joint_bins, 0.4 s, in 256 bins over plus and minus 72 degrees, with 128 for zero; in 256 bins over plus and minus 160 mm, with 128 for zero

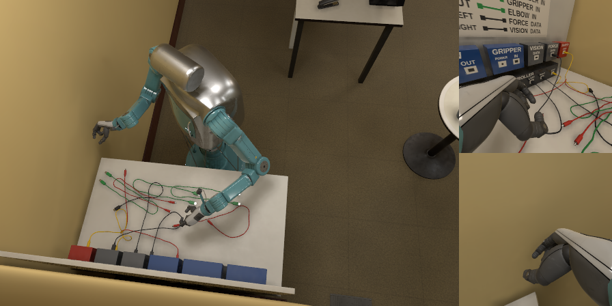R joints 22 13 -32 119 -36 -95 120, 527 -206 190, 80 14 -58, 18 -98 0, 17, tips 15 24 125, 15 70 125, 7 43 74. L joints -17 33 29 120 62 -59 32, 405 372 132, 29 -62 -73, -91 -42 0, 12, tips 17 -28 106, 18 -66 108, 6 -43 74. Torso joints 381. Base. Camera 395 836 1781, -20 -32 -92, -79 61 -4

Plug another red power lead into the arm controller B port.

128 128 128 128 128 128 128 45 128 128 128 128 128 128 128 128 128 116 136 142 103 161 124 80 32 128 128 128 128 128 128 128 128 128 128 128 128 128
